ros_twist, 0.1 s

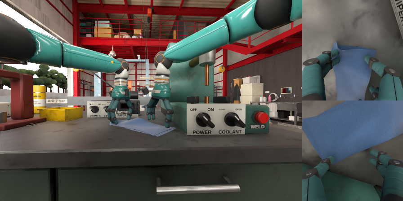R 595 -51 844, 10 7 -99, 84 53 12, 85, tips 0 -53 146, 12 50 147, -12 50 147. L 645 108 839, 1 -2 -100, 79 -62 2, 60, tips 0 37 145, 12 -40 146, -12 -40 146. Camera 179 -4 930, 100 -4 -2, -4 -100 0

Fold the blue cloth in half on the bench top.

right_twist: {linear: {x: -0.002, y: -0.001, z: 0.006}, angular: {x: 0.00, y: 0.00, z: 0.00}}
right_gripper: {position: 0.088}
right_thumb: {thumb_x: 0.000, thumb_y: 0.009, thumb_z: -0.004}
right_index: {index_x: 0.000, index_y: 0.000, index_z: 0.000}
right_middle: {middle_x: 0.000, middle_y: 0.000, middle_z: 0.000}
left_twist: {linear: {x: 0.013, y: -0.008, z: 0.000}, angular: {x: 0.00, y: 0.00, z: 0.00}}
left_gripper: {position: 0.071}
left_thumb: {thumb_x: 0.000, thumb_y: 0.000, thumb_z: 0.000}
left_index: {index_x: 0.000, index_y: -0.015, index_z: 0.001}
left_middle: {middle_x: 0.000, middle_y: -0.017, middle_z: 0.001}
